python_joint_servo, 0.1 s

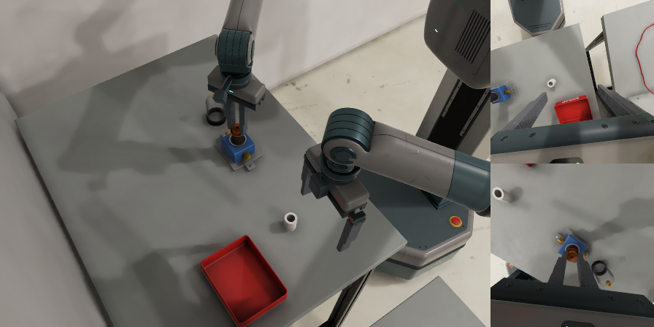R joints 95 17 -93 73 -85 90 -159, 712 -79 111, 0 0 -100, 55 -83 0, 24. L joints 100 38 -86 81 -84 101 -137, 687 279 212, 0 0 -100, 0 100 0, 128. Torso joints 684. Camera 1019 608 1041, -24 -51 -82, -90 44 0
right.servo_j([1.656, 0.304, -1.628, 1.266, -1.485, 1.564, -2.767])
right.gripper.move(0.024)
left.servo_j([1.753, 0.671, -1.508, 1.410, -1.458, 1.764, -2.386])
left.gripper.move(0.128)
torso.move(0.684)

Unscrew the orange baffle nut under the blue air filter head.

right.servo_j([1.652, 0.303, -1.627, 1.263, -1.489, 1.565, -2.851])
right.gripper.move(0.014)
left.servo_j([1.753, 0.670, -1.508, 1.408, -1.458, 1.764, -2.387])
